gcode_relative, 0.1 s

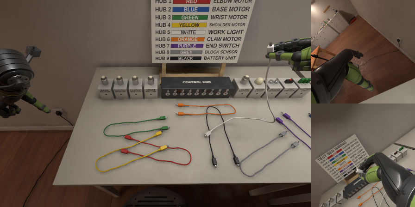R 418 -296 342, 61 65 -45, 73 -69 -1, 5, tips 14 36 125, 24 57 126, 6 57 125, -10 43 56, -22 42 51. L 381 426 148, 3 0 -100, -1 -100 0, 96, tips 15 12 123, 23 -106 124, 6 -106 125, -10 -40 66, -21 -39 60. Base. Head 0 52. Camera 95 0 550, 62 0 -79, 0 -100 0

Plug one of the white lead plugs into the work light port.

T1 G91 G1 X5.0 Y-12.1 Z-17.5 A-2.8 B3.4 C-3.5 S0.0
